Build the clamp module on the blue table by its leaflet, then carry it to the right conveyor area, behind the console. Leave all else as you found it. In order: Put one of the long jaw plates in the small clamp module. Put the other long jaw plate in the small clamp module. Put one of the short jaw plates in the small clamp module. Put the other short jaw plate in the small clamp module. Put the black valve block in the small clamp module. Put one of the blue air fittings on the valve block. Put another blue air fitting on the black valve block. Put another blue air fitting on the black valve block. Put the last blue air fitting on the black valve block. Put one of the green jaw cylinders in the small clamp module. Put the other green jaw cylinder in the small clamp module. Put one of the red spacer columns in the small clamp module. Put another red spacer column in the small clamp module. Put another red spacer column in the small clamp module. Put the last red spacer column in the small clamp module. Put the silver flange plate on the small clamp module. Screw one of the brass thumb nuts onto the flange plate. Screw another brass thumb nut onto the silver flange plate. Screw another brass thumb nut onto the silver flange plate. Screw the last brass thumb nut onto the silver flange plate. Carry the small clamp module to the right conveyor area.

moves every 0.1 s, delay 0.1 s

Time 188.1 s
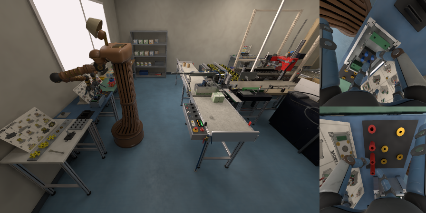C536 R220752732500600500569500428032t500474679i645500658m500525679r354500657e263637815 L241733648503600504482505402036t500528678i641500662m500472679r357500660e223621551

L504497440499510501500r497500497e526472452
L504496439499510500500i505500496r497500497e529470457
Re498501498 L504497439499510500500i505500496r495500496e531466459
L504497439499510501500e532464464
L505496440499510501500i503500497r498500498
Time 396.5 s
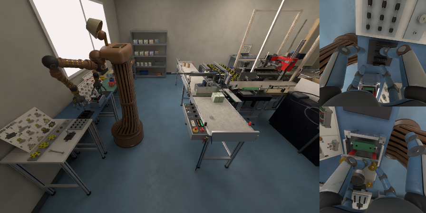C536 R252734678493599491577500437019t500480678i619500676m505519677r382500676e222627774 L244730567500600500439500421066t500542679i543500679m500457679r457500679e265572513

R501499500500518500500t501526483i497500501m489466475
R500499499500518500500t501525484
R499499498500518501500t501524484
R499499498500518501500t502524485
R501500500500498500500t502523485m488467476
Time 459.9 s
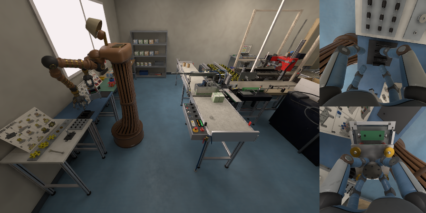C536 R232699669500600500600500493031t500472677i522501677m501523677r475500677e219614770 L244730567500600500439500421066t500542679i543500679m500457679r457500679e265572513

R490491506499476500500e503483508
R490488507500476500500e502491506 Le496502502
R490487507500476501500e502486506
R491488507499476501500e503484506
R491487506499477501500e502492505
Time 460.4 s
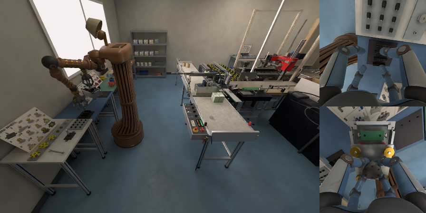C536 R226700672500600500592500540031t500472677i522501677m501523677r475500677e220609774 L244730567500600500439500421066t500542679i543500679m500457679r457500679e265572513

R493488505500480500500e502495504
R495488505500484500500e502493502
R497488504499490501500e502493502
Re500494501
R501488501e498496499
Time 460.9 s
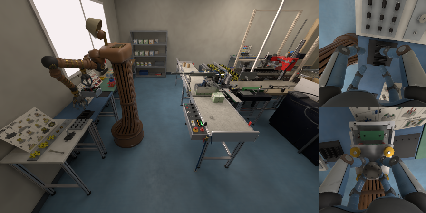C536 R223699674500600500579500562031t500472677i522501677m501523677r475501677e221608775 L244730567500600500439500421066t500542679i543500679m500457679r457500679e265572512

Re499495498
Re499496499
Re499494499
Re499494499
R503488502e501494498
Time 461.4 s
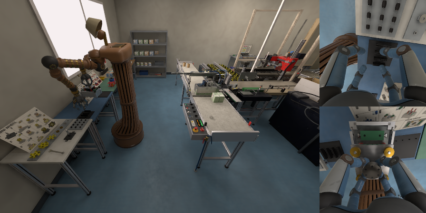C536 R223699673500600500579500561031t500472677i522501677m501523677r475500677e221608775 L244730567500600500439500421066t500542679i543500679m500457679r457500679e265572512

R503488502500499500500e500495499
Re501496499
R502488501499500500500e501494500
Re500494499
Re500495499
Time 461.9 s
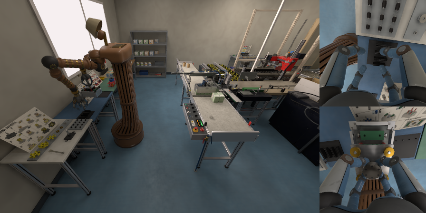C536 R223699674500600500578500562031t500472677i522501677m501523677r475500677e221608775 L244730567500600500439500421066t500542679i543500679m500457679r457500679e266572513

Re499496499
Re499496499
Re499496499
Re499496499 B500501501
Re499496499 B500503504
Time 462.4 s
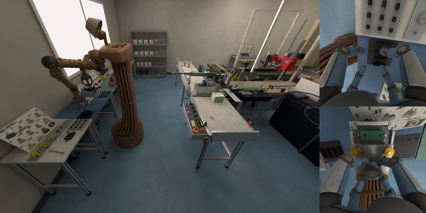C536 R223699673500600500578500562031t500472677i522501677m501523677r475500677e221608775 L244730567500600500439500421066t500542679i543500679m500457679r457500679e266572512

Re499496499 B501505508
Re499496499 B502508512
Re499496499 B502511516
Re499496499 B502513520
Re499496499 B503515524
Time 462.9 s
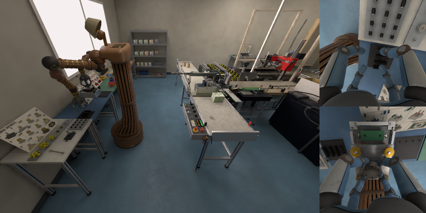C536 R222699663500600500575500566031t500472677i522501677m501523677r475500677e214608764 L249730557500600500443500418066t500542679i543500679m500457679r457500679e273572504

Re500496499 B503518528
Re500496499 B503520532
Re500496499 B504522535
Re500496499 B504524538
Re500496499 B504527542
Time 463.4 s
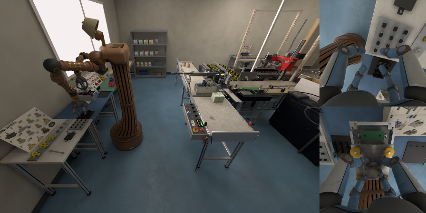C536 R221699636500600500566500575031t500472677i522501677m501523677r475500677e201608735 L262730535500600500454500411066t500542679i543500679m500457679r457500679e292572485

Re500496499 B505529546
Re500496499 B505532549
Re500496499 B505534552
Re500496499 B505535555
Re500496499 B505537558
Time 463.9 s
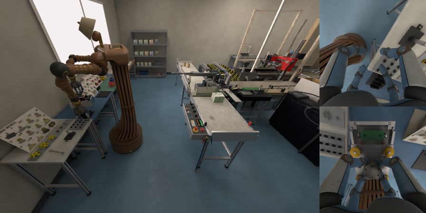C536 R227699595500600500550500586031t500472677i522501677m501523677r475500677e188608688 L286730503500600500473500404066t500542679i543500679m500457679r457500679e326572461

Re500496499 B506539560
R502487501e501496500 B506541563
Re500496499 B506543566
Re500496499 B506544569
Re500496499 B506545571
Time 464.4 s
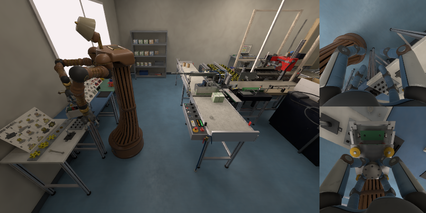C536 R246699545500600500527500596031t500472677i522501677m501523677r475500677e185608626 L326730471500600500497500400066t500542679i543500679m500457679r457500679e376572440

Re500496499 B506547573
Re500496499 B506548575
Re500496499 B506549577
Re500496499 B506551578
Re500496499 B507552579
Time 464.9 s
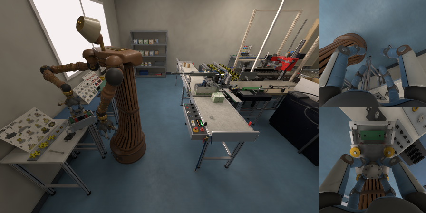C536 R284699495500600500498500600031t500472677i522501677m501523677r475500677e202608555 L382730448500600500527500404066t500542679i543500679m500457679r457500679e438572432

Re500496499 B507552581
Re500496499 B506553583
Re500496499 B506554583
Re500496499 B507554584
Re501496499 B507554585
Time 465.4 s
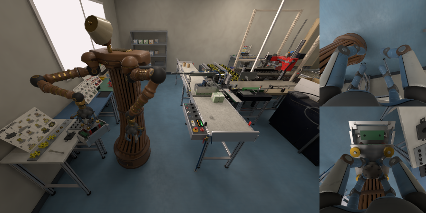C536 R339699456500600500466500594031t500472677i522501677m501523677r475500677e242608486 L447730442500600500556500417066t500542679i543500679m500457679r457500679e506572445

Re501496499 B506555585
Re501496500 B506555585
Re501496499 B507555585
Re501496499 B507555585
Re501496500 B506555585
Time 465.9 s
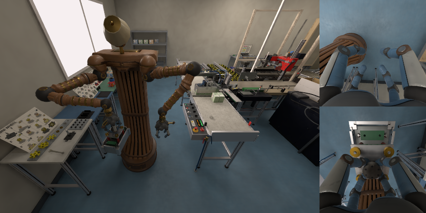C536 R407699436500600500437500578031t500472677i522501677m501523677r475500677e305608433 L513730458500600500580500440066t500542679i543500679m500457679r457500679e567572480

Re501496500 B506554585
Re501496500 B507553584
Re501496500 B507553583
Re501496500 B506553582
Re501496500 B506552581
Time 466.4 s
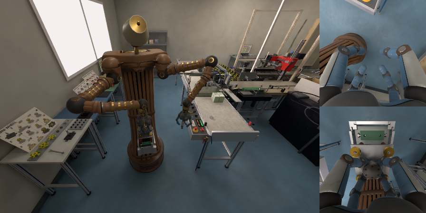C536 R475699439500600500416500554031t500472677i522501677m501523677r475500677e380608403 L569730494500600500595500469066t500542679i543500679m500457679r457500679e613572533

Re501496500 B507551579
Re501496500 B507550577
Re501496500 B506549576
Re501496500 B506548575
Re502496500 B506547572
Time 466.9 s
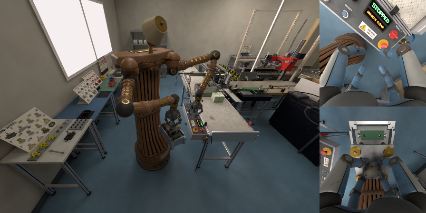C536 R535699461500600500403500526031t500472677i522501677m501523677r475500677e454608399 L608730542500600500600500498066t500542679i543500679m500457679r457500679e639572591

Re502496500 B506545570
Re502496500 B506543568
Re502496500 B506542565
Re502496501 B506540562
Re502495501 B505538560
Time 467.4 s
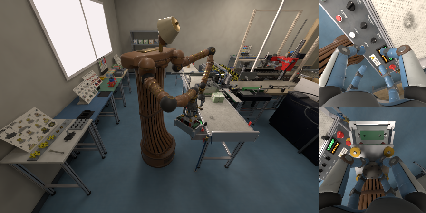C536 R579699494500600500400500500031t500472677i522501677m501523677r475500677e517608413 L629730590500600500597500524066t500542679i543500679m500457679r457500679e646572646

Re502495501 B505536557
Re502495501 B505535554
R497488500500500500500e501494501 B505533551
Re502495501 B505530547
Re501496501 B505528544
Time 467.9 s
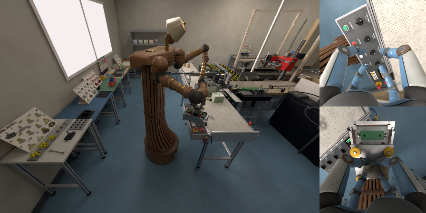C536 R607699527500600500402500480031t500472677i522501677m501523677r475500677e563608435 L636730632500600500590500544066t500542679i543500679m500457679r457500679e641572690

Re501496500 B504526541
Re501496501 B504524537
Re501496501 B504522534
Re501496501 B503519530
Re501496501 B503517526
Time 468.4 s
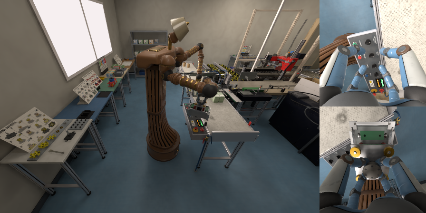C536 R622699553500600500406500466031t500472677i522501677m501523677r475500677e591608456 L636730661500600500583500556066t500542679i543500679m500457679r457500679e633572719

Re501496501 B503514523
Re501496501 B502512519
Re501496501 B501509515
Re501496501 B501507510
Re501496501 B501504507
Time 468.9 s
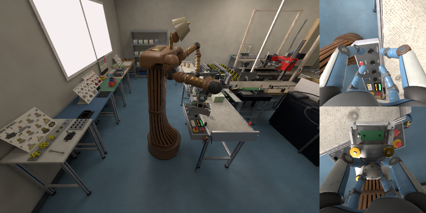C536 R628699566500600500408500460031t500472677i522501677m501523677r475500677e604608467 L634730674500600500579500561066t500542679i543500679m500457679r457500679e627572732

Re501496501
Re501496501
Re501496501
Re501496501
Re501496501
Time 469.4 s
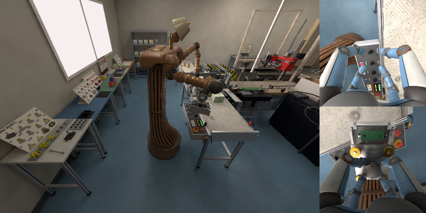C536 R628699566500600500409500459031t500472677i522501677m501523677r475500677e605608468 L634730675500600500579500562066t500542679i543500679m500457679r457500679e627572733

Re500496501
Re500496500
Re500496500
Re500496500
Re500496500
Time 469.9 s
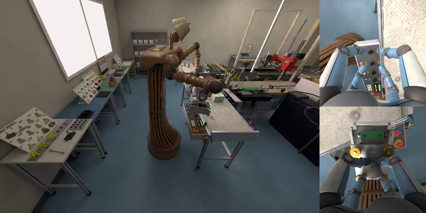C536 R628699567500600500409500459031t500472677i522501677m501523677r475500677e605608468 L634730675500600500579500562066t500542679i543500679m500457679r457500679e627572733

hold
hold
R509488500
R522488500
R536488500
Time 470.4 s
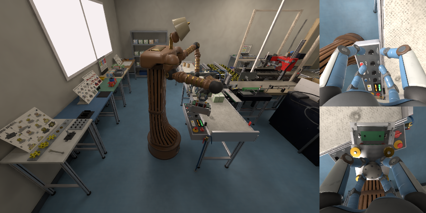C536 R633699567499600500409499459031t500472677i522501677m501523677r475501677e606608469 L634730675500600500579500562066t500542679i543500679m500457679r457500679e627572733

R544487499e509499512
R548487499e511500515
R550487500e513497517
R550487500e513492518
R550487499e514498520
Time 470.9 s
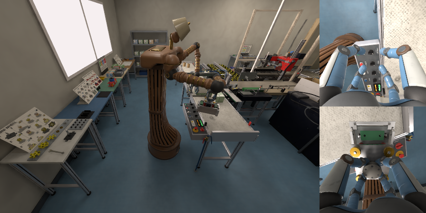C536 R661700567498600500409498459031t500473677i522501677m501523677r475500677e612609477 L634730675500600500579500562066t500542679i543500679m500457679r457500679e627572733

R550486499e514502521
R550487499e516501525
R551488500e516495527
R550492500e517503531
R546501499e515512532 Le504501498
